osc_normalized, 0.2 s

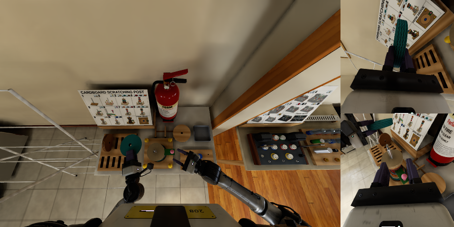R 225 -40 282, 43 85 -29, 89 -45 1, 42. L 236 203 284, 95 26 -20, -14 -23 -96, 17. Base. Head 0 69. Camera 216 0 914, 36 0 -93, 0 -100 0

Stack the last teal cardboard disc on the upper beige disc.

[0.000, 0.000, 0.000, 0.000, 0.000, 0.000, 0.10, -0.056, -0.130, 0.025, 0.152, -0.116, -0.114, 0.75, 0.000, 0.000, 0.000, 0.000, 0.000]
